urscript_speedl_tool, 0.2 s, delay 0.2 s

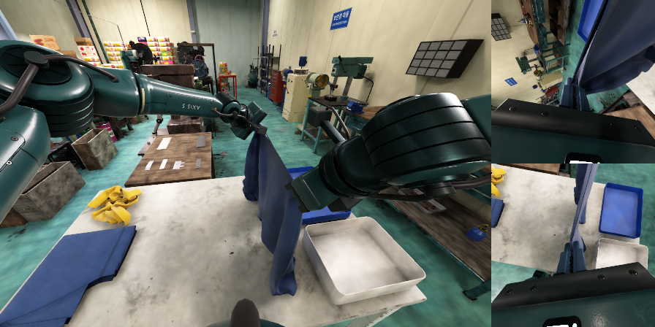R 103 229 241, -18 80 57, 85 -16 50, 3. L 59 231 565, 53 55 64, -65 75 -10, 3. Base. Head 0 34. Camera 648, 0 56 83, 100 0 0

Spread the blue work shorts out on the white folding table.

speedl(in_tool([-0.014, -0.111, 0.093, 0.06, 0.03, 0.00]), a=5) # right
rq_move(254) # right
speedl(in_tool([-0.012, 0.145, -0.014, -0.10, 0.00, 0.05]), a=5) # left
rq_move(255) # left
set_base([0.000, 0.000, 0.00])
set_head([0.00, 0.00])
